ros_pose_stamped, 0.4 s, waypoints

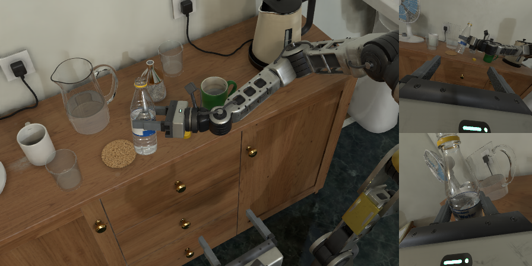R 525 -534 140, 83 -56 1, -54 -79 -29, 59. L 497 -148 137, 3 -100 0, -100 -3 0, 110. Camera 737 229 1008, -28 -57 -77, -87 49 -4
right_pose: {position: {x: 0.5250, y: -0.5344, z: 0.1396}, orientation: {x: 0.634, y: -0.304, z: 0.703, w: 0.106}}
right_gripper: {position: 0.0587}
left_pose: {position: {x: 0.4975, y: -0.1481, z: 0.1375}, orientation: {x: 0.506, y: -0.494, z: 0.507, w: 0.493}}
left_gripper: {position: 0.1100}

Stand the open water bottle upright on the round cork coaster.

right_pose: {position: {x: 0.6019, y: -0.5609, z: 0.1434}, orientation: {x: 0.675, y: -0.205, z: 0.685, w: 0.179}}
right_gripper: {position: 0.0531}
left_pose: {position: {x: 0.4972, y: -0.1479, z: 0.1379}, orientation: {x: 0.506, y: -0.494, z: 0.507, w: 0.493}}
